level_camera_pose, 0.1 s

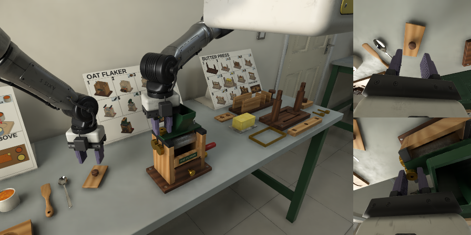R -45 308 542, 0 100 0, 92 0 38, 25. L -269 413 543, 0 100 0, 100 0 -3, 44. Base. Camera 1349, 0 45 89, 100 1 0
R489577385500600500592500538025 L433603386500600500600500497044 B500500500

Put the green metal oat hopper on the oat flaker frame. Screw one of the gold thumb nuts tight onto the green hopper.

R489577385500600500600500501022
